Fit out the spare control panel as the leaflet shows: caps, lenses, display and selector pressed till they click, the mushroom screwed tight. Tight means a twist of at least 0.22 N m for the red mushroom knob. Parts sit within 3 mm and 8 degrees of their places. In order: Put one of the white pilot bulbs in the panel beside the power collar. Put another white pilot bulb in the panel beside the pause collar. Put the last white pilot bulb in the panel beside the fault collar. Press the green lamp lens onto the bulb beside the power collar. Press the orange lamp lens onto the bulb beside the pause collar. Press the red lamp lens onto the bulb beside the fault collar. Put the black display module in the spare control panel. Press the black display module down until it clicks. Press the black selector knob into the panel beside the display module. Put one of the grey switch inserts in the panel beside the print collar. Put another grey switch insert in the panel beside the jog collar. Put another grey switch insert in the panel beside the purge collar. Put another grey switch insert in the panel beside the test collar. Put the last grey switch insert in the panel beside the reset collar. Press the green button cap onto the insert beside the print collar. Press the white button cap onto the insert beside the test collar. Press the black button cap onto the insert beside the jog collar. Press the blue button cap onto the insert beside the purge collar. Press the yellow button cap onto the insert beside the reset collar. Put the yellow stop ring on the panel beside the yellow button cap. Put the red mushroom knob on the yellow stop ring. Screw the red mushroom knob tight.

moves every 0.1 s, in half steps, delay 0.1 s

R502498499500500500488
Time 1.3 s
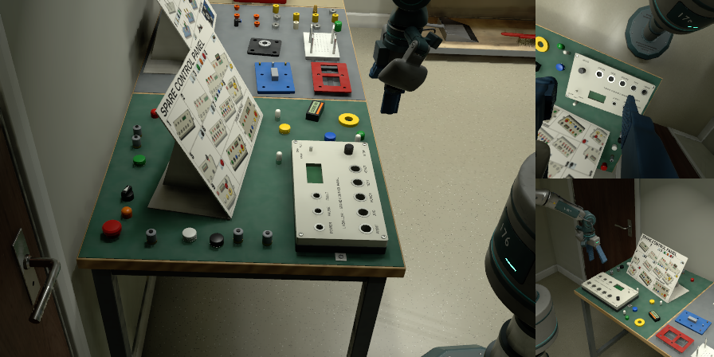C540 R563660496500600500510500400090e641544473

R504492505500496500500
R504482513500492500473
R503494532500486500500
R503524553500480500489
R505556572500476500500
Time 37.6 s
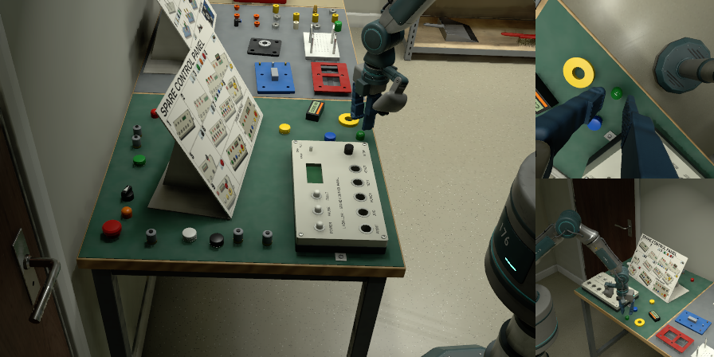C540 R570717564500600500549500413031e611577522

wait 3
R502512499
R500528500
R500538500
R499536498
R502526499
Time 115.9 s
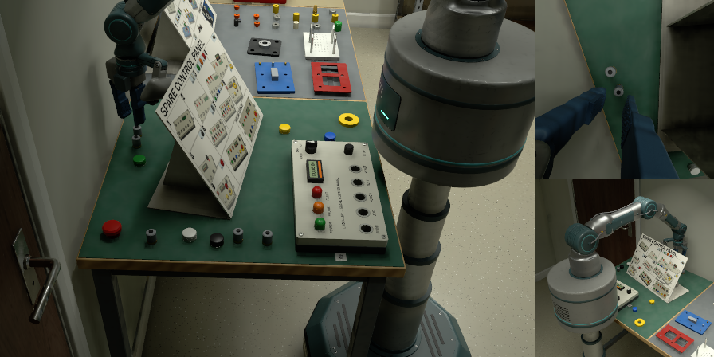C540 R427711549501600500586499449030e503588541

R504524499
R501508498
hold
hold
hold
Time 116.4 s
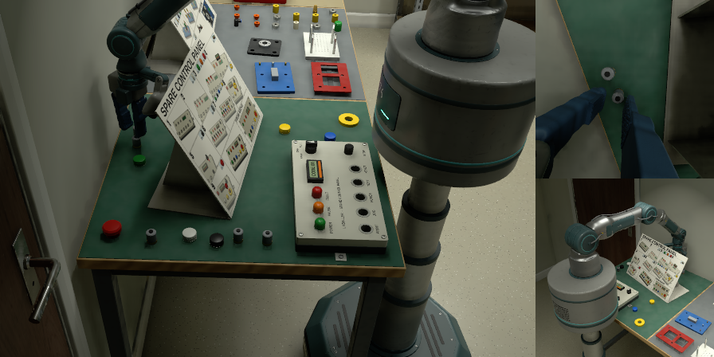C540 R426717549500600500586500449030e502594541

hold
hold
R504496499
R506496498
hold
R504496499
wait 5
R503502497
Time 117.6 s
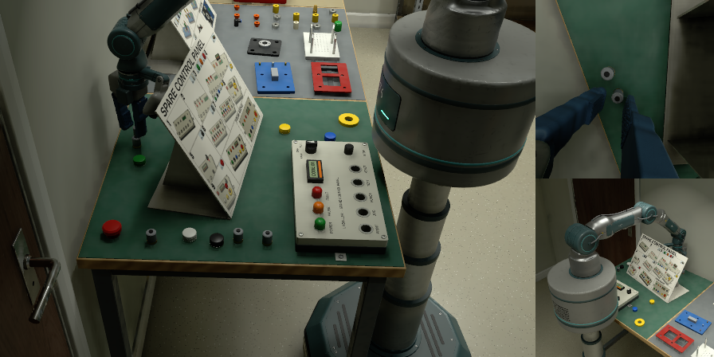C540 R427717549500600500586500449030e502594541

R503508497
R503520497
R504528499
R504528499
R500520500
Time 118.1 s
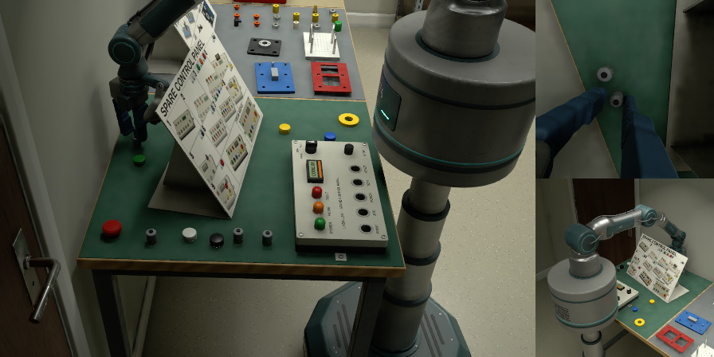C540 R427722549500600500586500449030e502598541

R500510500
hold
R502498499
R502496499501500502470
hold
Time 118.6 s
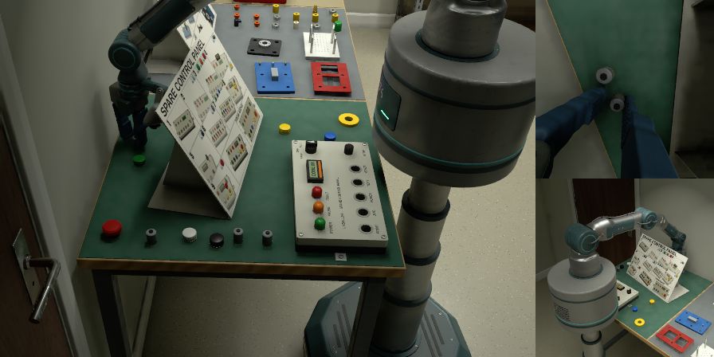C540 R426725549500600500586500449030e503602541

hold
hold
R504498499
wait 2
R504484499
R504466499
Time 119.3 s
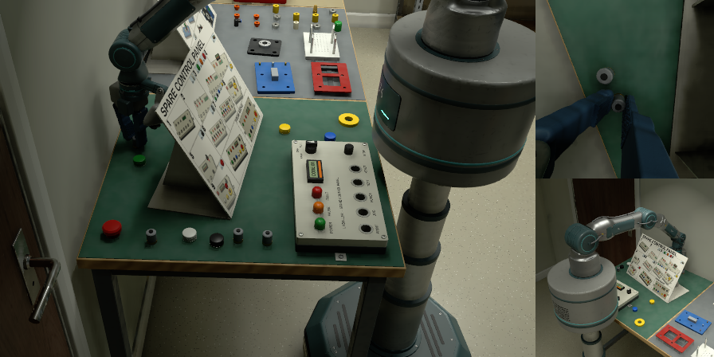C540 R426725549500600500586500449019e503602541

R504434499
R504410499500502500500
R504390499
R506382498499504498500
R505378496
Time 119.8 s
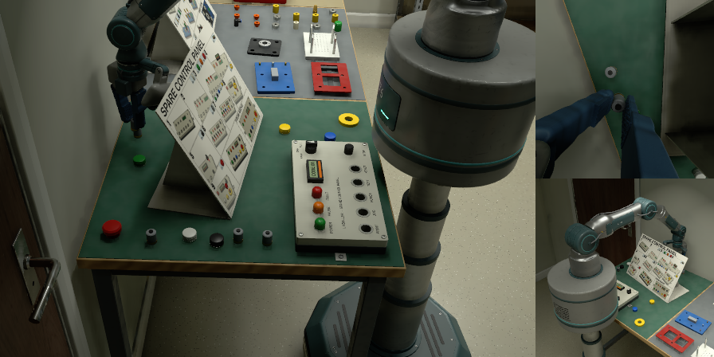C540 R426709549499600500586501449019e503585541

R505378496
R509380495499502498500
R515382493
R521382487501504498500
R530386483
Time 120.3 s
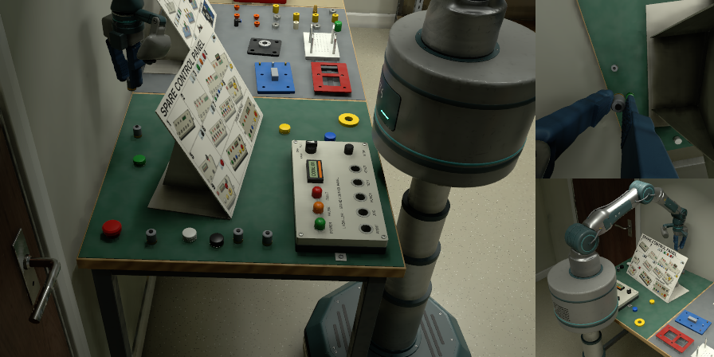C540 R428679548499600500585500447019e508562541

R544394474500502500500
R561406467500502500500
R579424457499504498500
R591442450
R598464445499502498500
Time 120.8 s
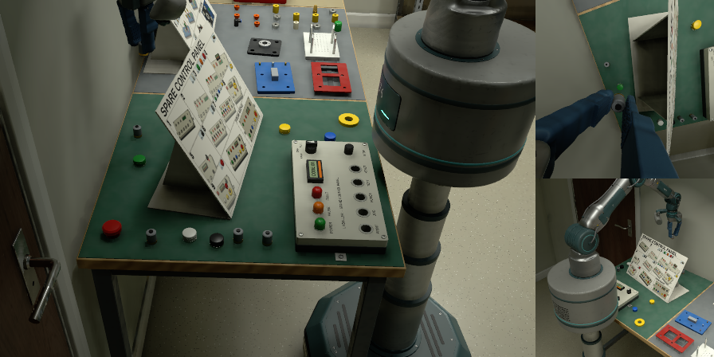C540 R440655542499600500583501445019e521537537

R602480442499502498500
R604496442499502498500
R604508442499504498500
R602520442
R598530443499502498500
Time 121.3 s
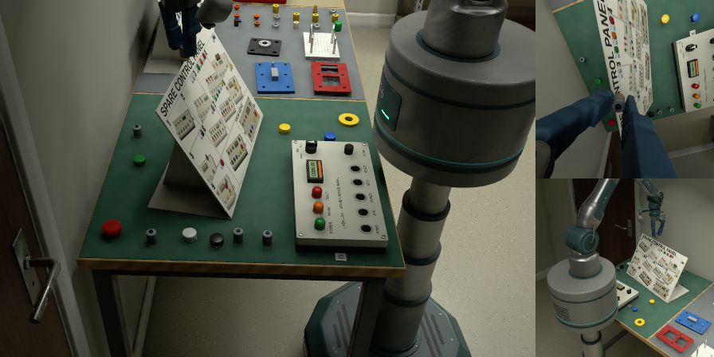C540 R464651528499600500582501443019e535521530

R594540445499502498500
R592548445
R591554448500502500500
R589556448498504501500
R587560449
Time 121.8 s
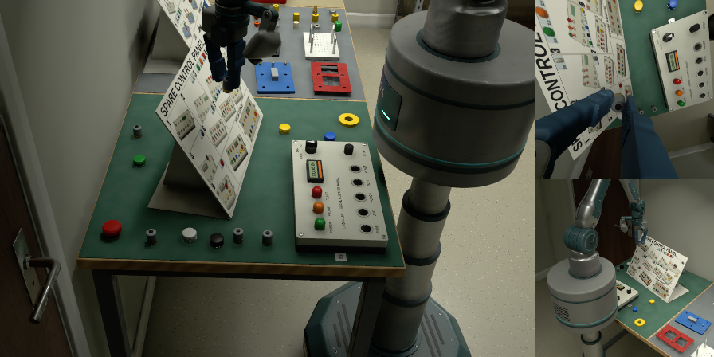C540 R489663512500600501581501441019e540518519

R585562449
R583564450499502498500
R583562450
R585562449500502500500
R587560449498502501500
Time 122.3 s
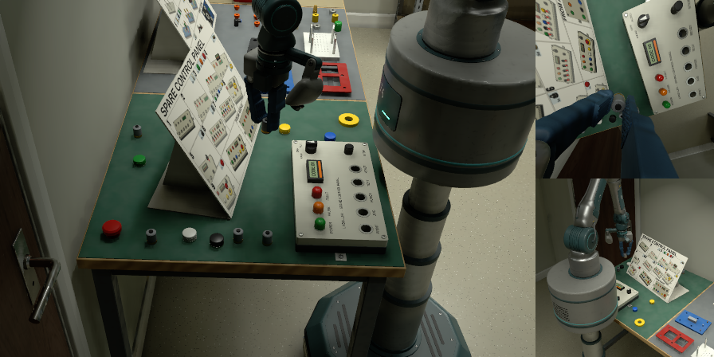C540 R510680499500600501579500439019e536525506

R587556449498504501500
R589552448
R591550450500502500500
R593548449500502500500
R593544447500502500500
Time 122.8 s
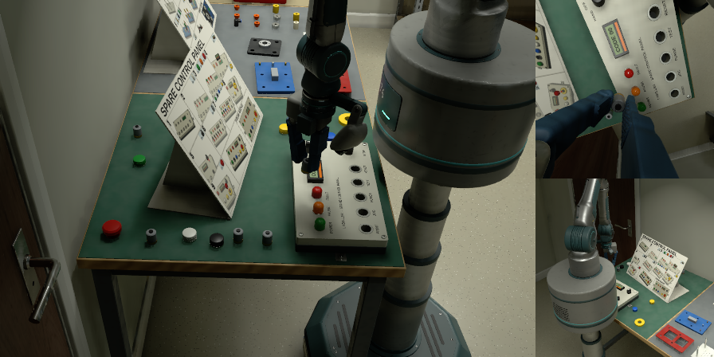C540 R532694485500600501578501437019e537536485

R592542445498502501500
R593542447498502501500
R589542450498502499500
R573538459498502499500
R553534469
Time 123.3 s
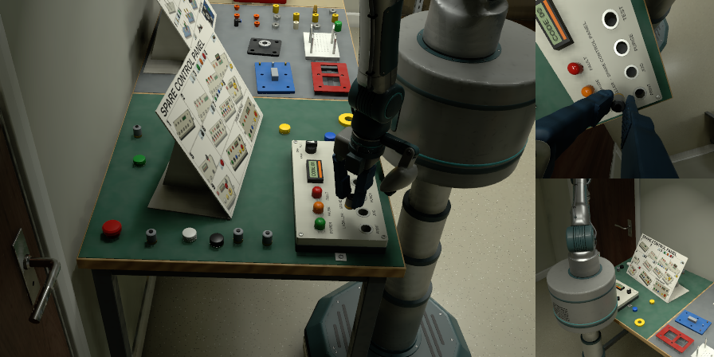C540 R552704473499600501577501436019e547545465

R529526485
R513520496
hold
hold
R500498500500500500500
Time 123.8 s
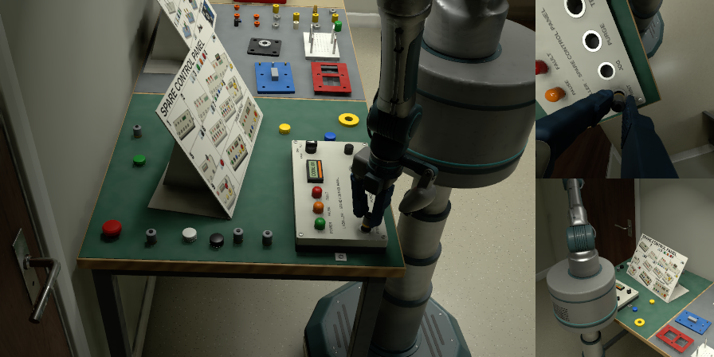C540 R560711469500600500576500435019e552553456

hold
hold
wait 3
R501498504
hold
R501498504
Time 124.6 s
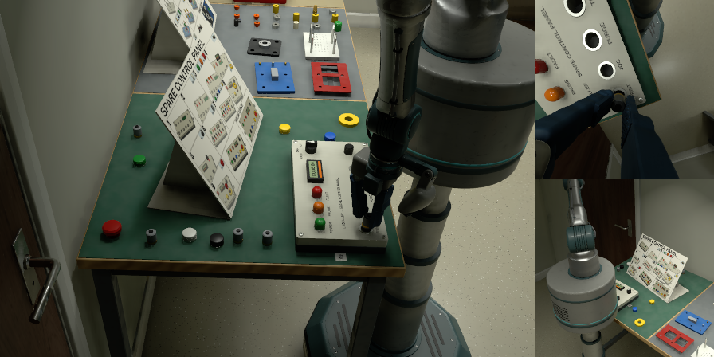C540 R560711468500600500576500435019e552553456

hold
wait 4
R501500502
R502502501
R502506499
R502508499
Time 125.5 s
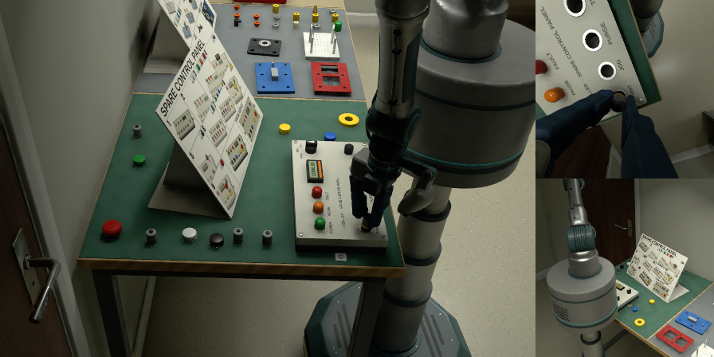C540 R560712469500600500576500435019e552553456

R502510501
R503510503
R503510503
R501512502
R501512502
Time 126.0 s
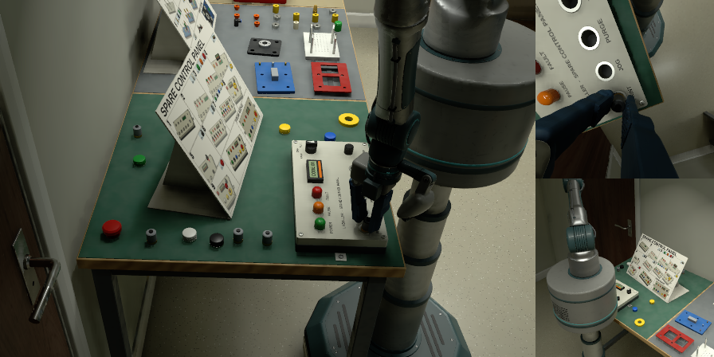C540 R560715468500600500576500435019e551557455

R501510502
hold
hold
hold
R502496501500500500515
R502496501500500500511
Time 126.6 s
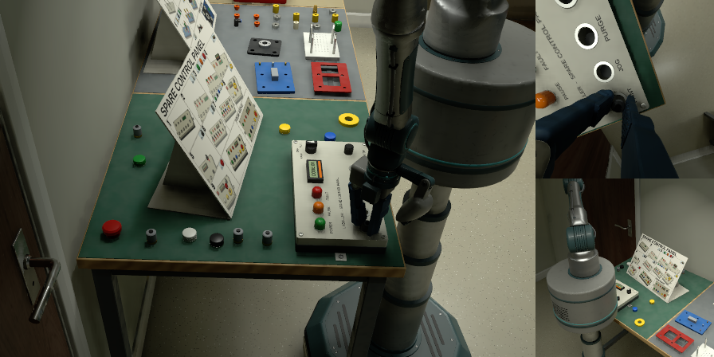C540 R560717469500600500576500435019e551559454

hold
hold
hold
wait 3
R502492501
R504484499
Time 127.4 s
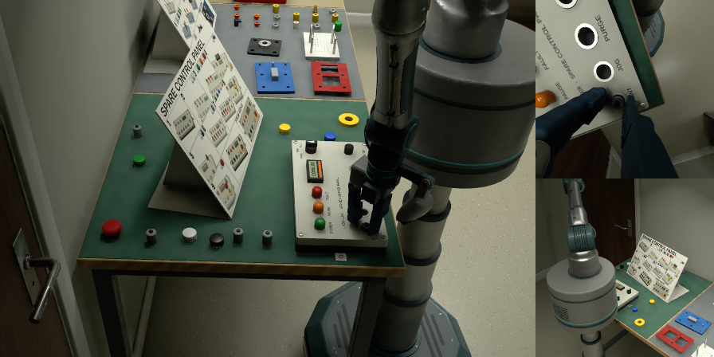C540 R560717468500600500576500435030e551558454

R504478499
R500474500
R483458499500502500500
R460444493
R429454488500504500500
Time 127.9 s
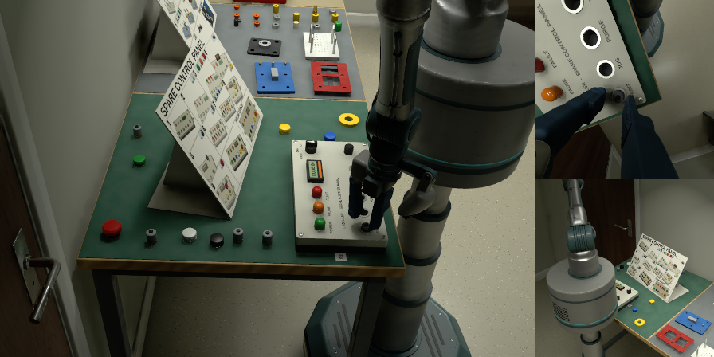C540 R558709467500600500576500435030e551549459

R405478483500506500500
R391496478500506500500
R388502475500504500500
R391504476501504502500
R391506478499506502500
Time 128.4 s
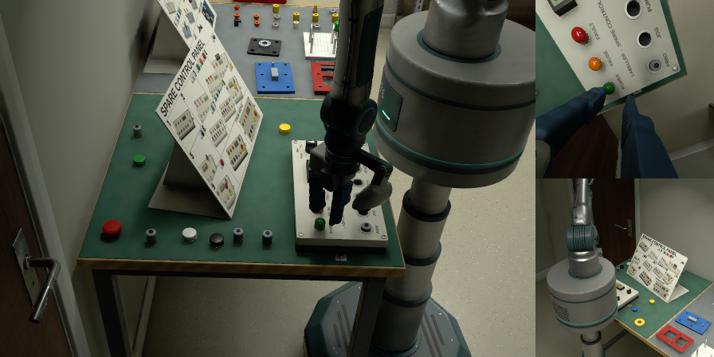C540 R535706463501600500573500432030e542546469

R389506479
R389506479498504501500
R390508481500504500500
R389508485501506502500
R388508490501506502500
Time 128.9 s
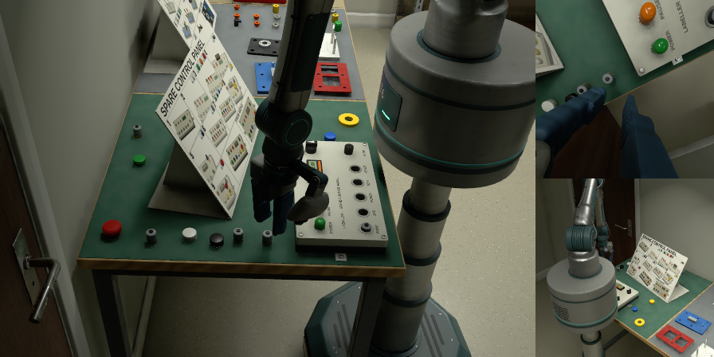C540 R504708457501600500570499429030e529555477

R388508496
R388508502499504502500
R388508511499506502500
R389508519
R389508525501504502500
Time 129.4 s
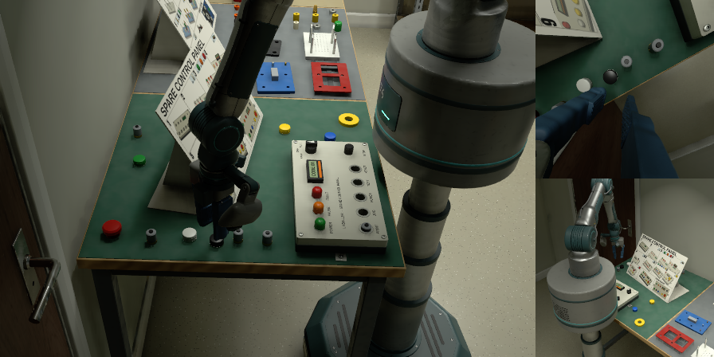C540 R476711457501600500567500426030e519567484

R390508529501504502500
R397510531499506502500
R414512528499504502500
R438514523
R466514512501502502500
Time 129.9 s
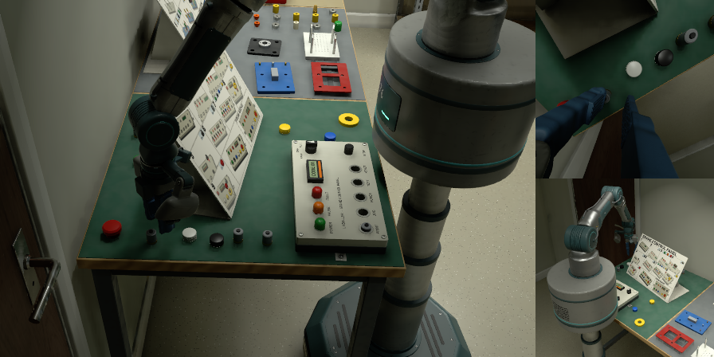C540 R450714464501600500564499423030e512582491

R489514505
R500508500
R502502501
hold
hold
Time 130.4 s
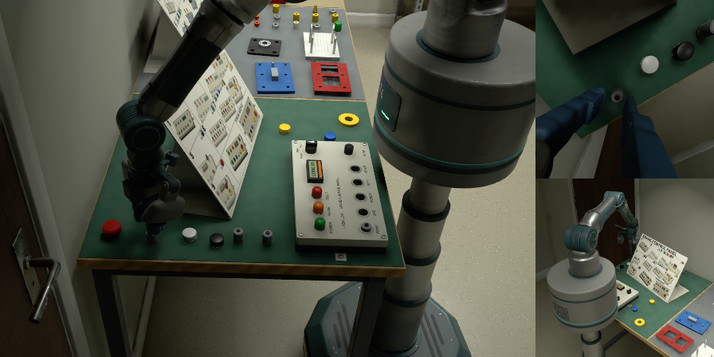C540 R447717465500600500564500423030e511586492

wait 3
R503504503
R503510503
R503522503
R501528502
R503528503
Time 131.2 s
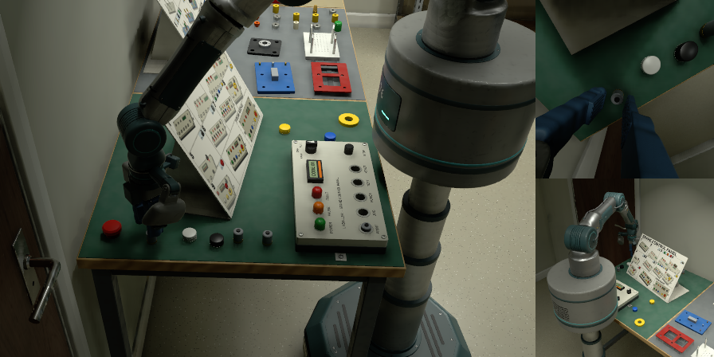C540 R447720465500600500564500423030e511590492

R501520504
R499510504
hold
R501498504
hold
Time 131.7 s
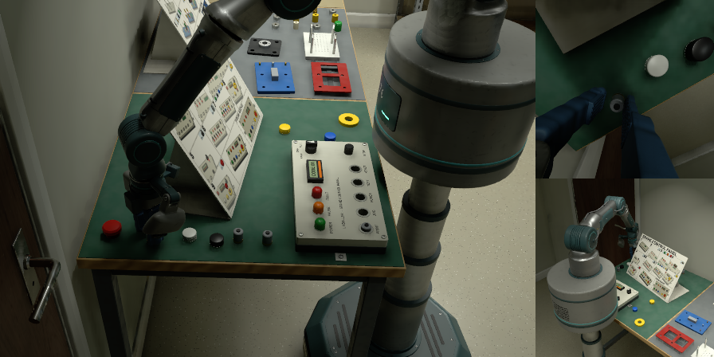C540 R447725465500600500564500423030e510593492

R503498503500500500470
hold
hold
R501496502
hold
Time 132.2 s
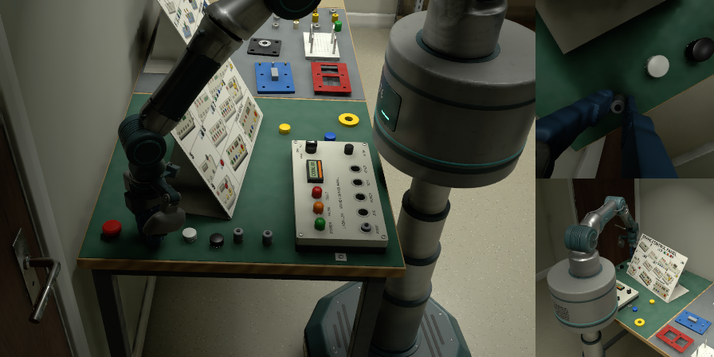C540 R447725466500600500564500423019e510593492

hold
R502496501
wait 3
R503482503
R506468500
R527450492498498501500
R553448482
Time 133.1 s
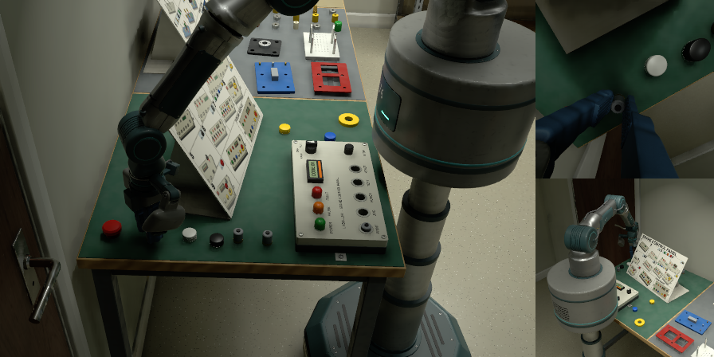C540 R447722465500600500564500423019e511590492

R581454471500496500500
R602472465502496499500
R616482467502496499500
R616482478499496498500
R617476494499494498500
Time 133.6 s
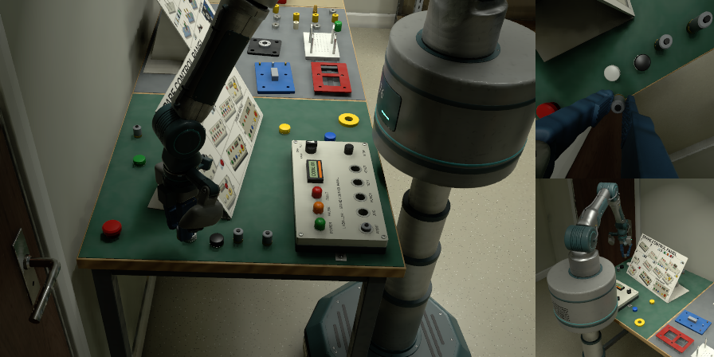C540 R470713457499600501566501425019e520568483

R617474509499494498500
R616470524
R611470536499496498500
R607468545499494498500
R605470552501494498500
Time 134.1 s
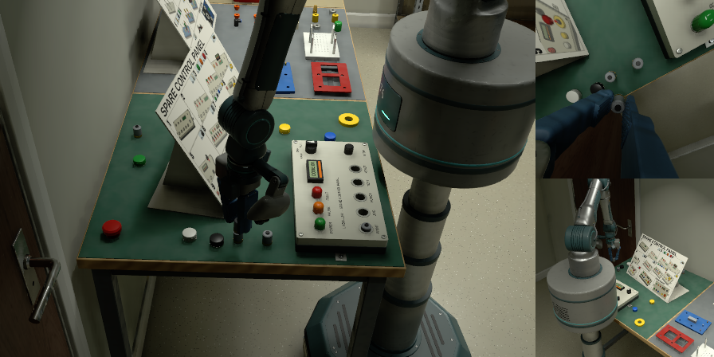C540 R498707461499600500569500428019e529552480

R606474554501496498500
R607478556501496498500
R609484551500496500500
R611492548500494500500
R613502541
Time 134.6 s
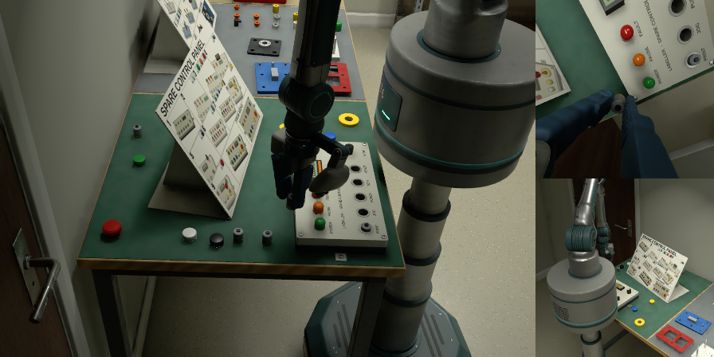C540 R525702473499600499572500431019e535542479

R613510535502496499500
R615518528501494498500
R613524522499494498500
R593526518
R569526513500498500500
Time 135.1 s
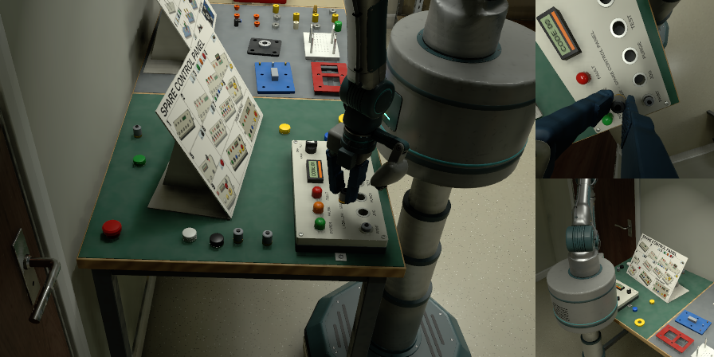C540 R553706480500600500575501434019e543549466

R538522507499498498500
R516518506
hold
R501502504
hold
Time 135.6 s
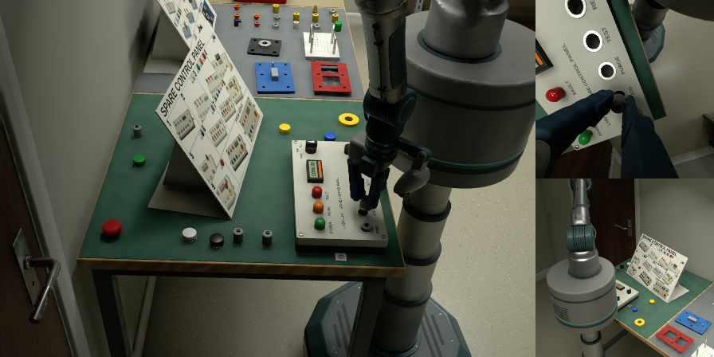C540 R559711481500600500576500435019e543555462

hold
hold
hold
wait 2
R502500501
R502506501
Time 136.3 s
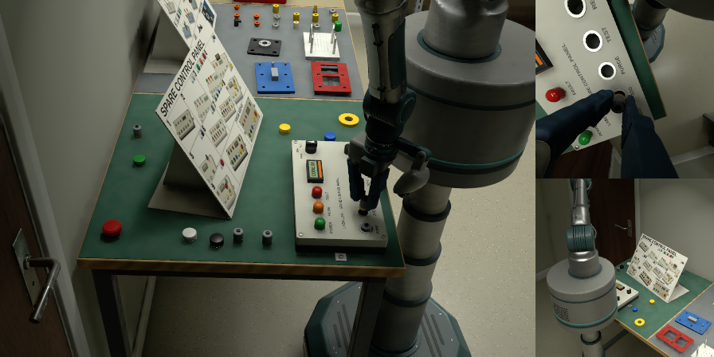C540 R560711481500600500576500435019e543555462

R502510501
R501510502
R501508502
R503510503
R503510503
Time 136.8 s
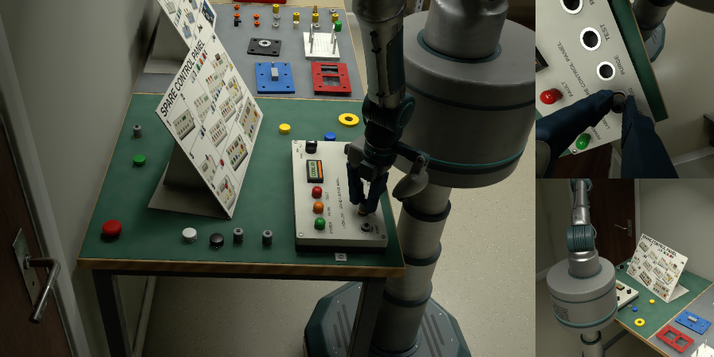C540 R560714481500600500576500435019e542558460

R502510501
R501510502
R501508502
R501504502
hold
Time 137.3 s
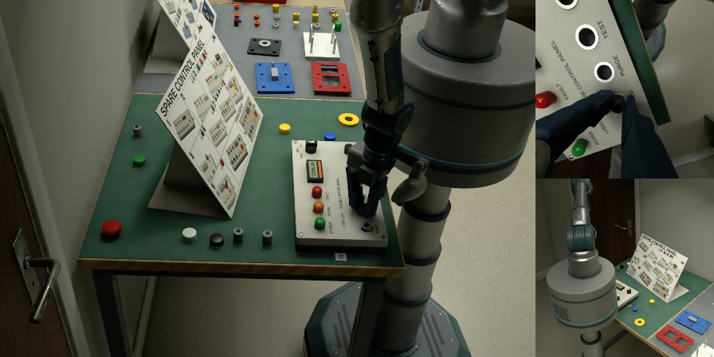C540 R560717481500600500576500435019e542561460

hold
R502498501500498500514
R502498501500498500511
hold
hold
hold
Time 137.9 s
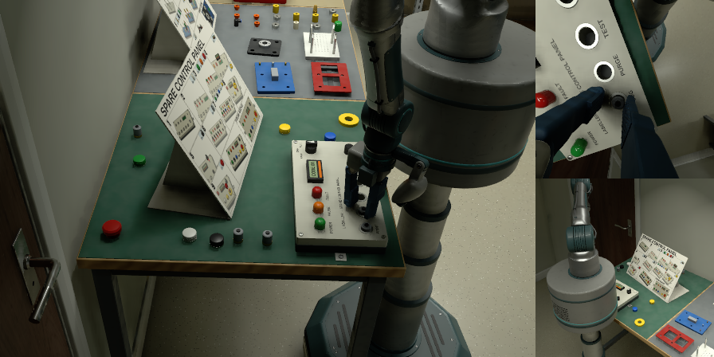C540 R560717481500600500577500436030e542561460

hold
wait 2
R502492501
R504484501
R504478501
R501474502
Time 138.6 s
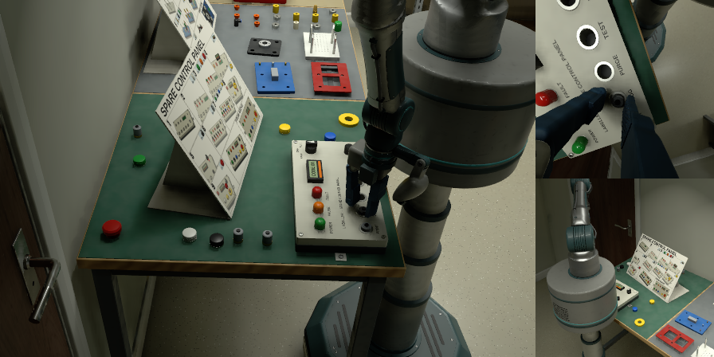C540 R560714481500600500577500436030e543559460

R483456507
R465436515500496500500
R440428524500492500500
R423434529500490500500
R414440532501490502500
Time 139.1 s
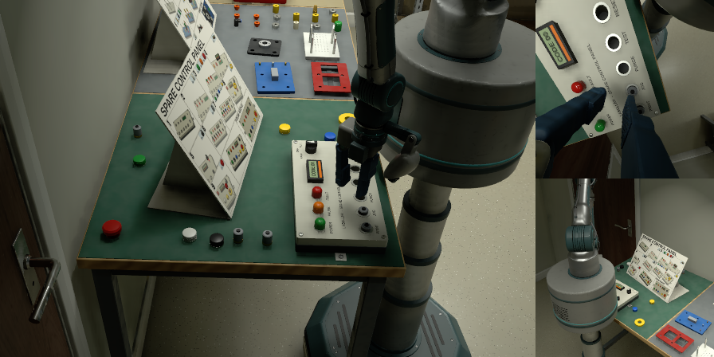C540 R549700485500600500579500439030e539542476

R411440531501490502500
R413440530500488500500
R413442530500488500500
R411444531501488502500
R411442529501490502500
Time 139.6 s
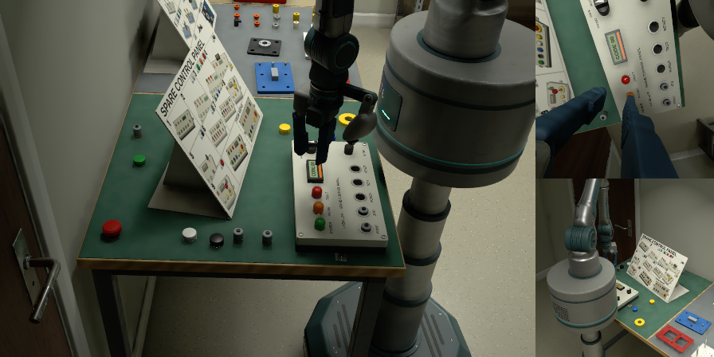C540 R529688492500600500584500446030e537529494

R409440530500490500500
R409440531500490500500
R409442531502488499500
R411442529502488501500
R411444529501488502500
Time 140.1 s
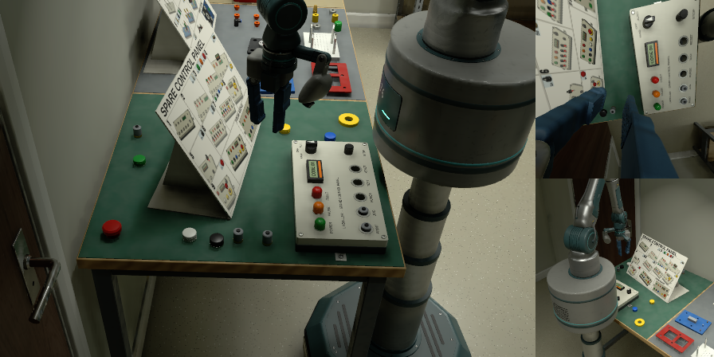C540 R503672500500600500590500456030e540520511

R411444529501490502500
R411442529500490500500
R412444526502490499500
R423450523501490502500
R441462520501492502500
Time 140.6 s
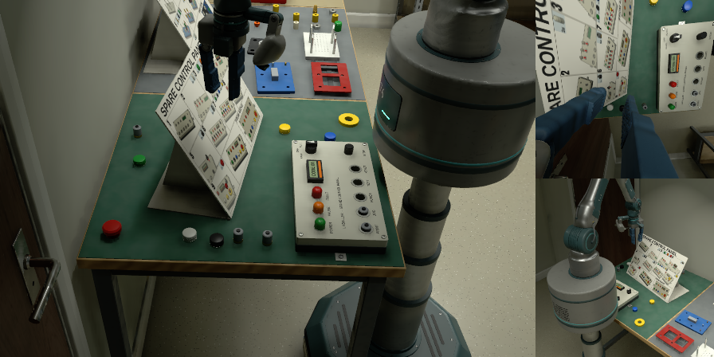C540 R483659506501600500593499463030e540518518

R468476512
hold
hold
hold
hold
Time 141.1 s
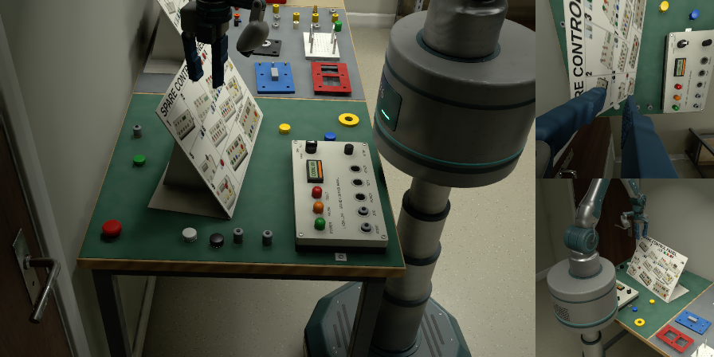C540 R477656508500600500594500465030e539519520

hold
hold
R504498499
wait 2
R502498501
hold
B500496500
B499485500
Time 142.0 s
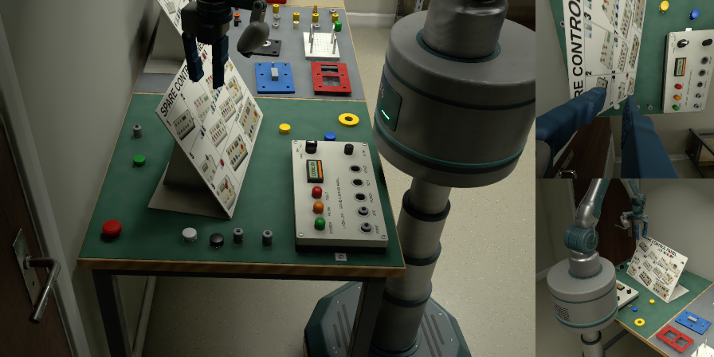C540 R477656508500600500594500465030e539519520

B497469500
B496455501
B495445501
B495440501
B495442500
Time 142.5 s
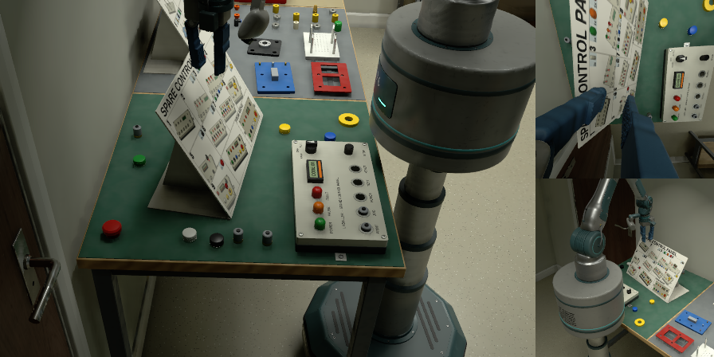C540 R477656528500600500594500466030e539519542

B496450500
B497463500
B498479500
hold
hold
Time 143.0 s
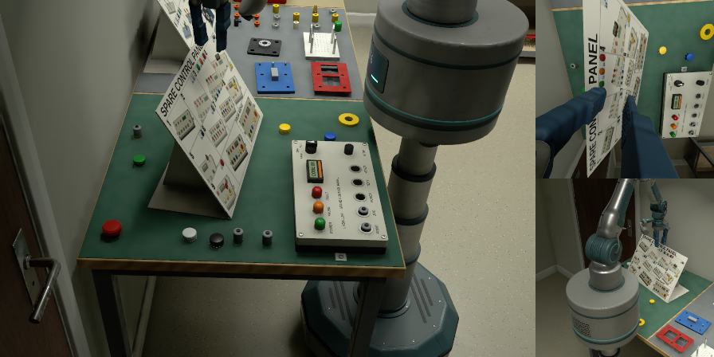C540 R476656547500600499594500466030e538519558

hold
hold
R500496506
R486488510500498500500
R467480516500496500500
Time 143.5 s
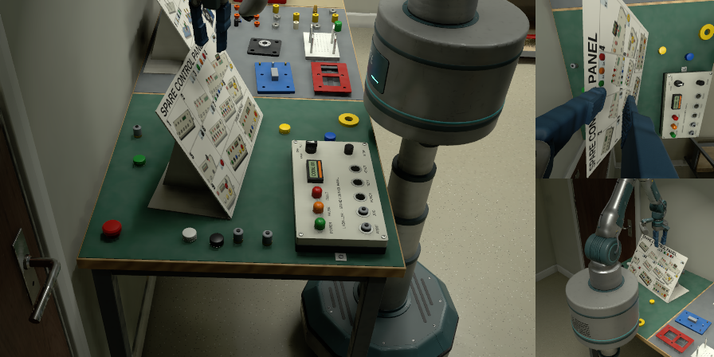C540 R476656546500600500594500466030e538519558

R440480524500492500500
R421488528500492500500
R405500531500490500500
R400512528501490502500
R399524526501490502500
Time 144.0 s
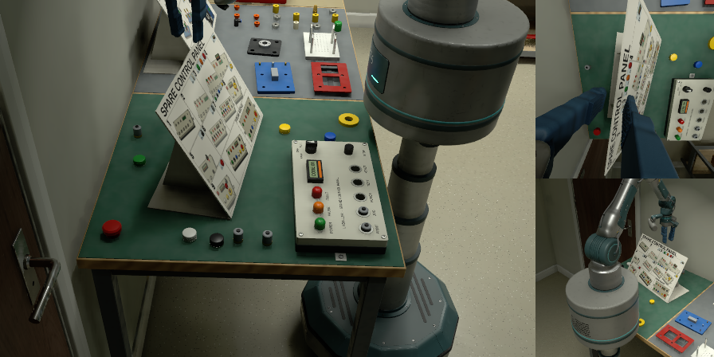C540 R458653553501600500596499472030e528528562

R401536524501490502500
R406550522501488502500
R416564519501488502500
R432578516501490502500
R448590514499490502500
